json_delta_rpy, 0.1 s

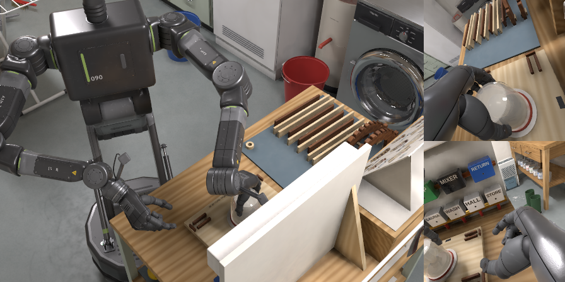R 556 77 1009, 4 82 -57, 100 -5 0, 30, tips 15 16 124, 15 78 126, 7 44 74, -10 40 66, -21 39 60. L 544 302 970, 0 0 -100, 68 -73 0, 79, tips 16 -4 125, 21 -97 125, 4 -98 125, -12 -93 121, -28 -94 108. Base. Camera 1331 5 2107, -67 17 -72, 27 96 -2

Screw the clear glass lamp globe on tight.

{"left": {"position": {"x": 0.2, "y": -0.7, "z": 0.0}, "rotation": {"roll": 0.0, "pitch": 0.0, "yaw": -8.2}, "grip": 0.66}}
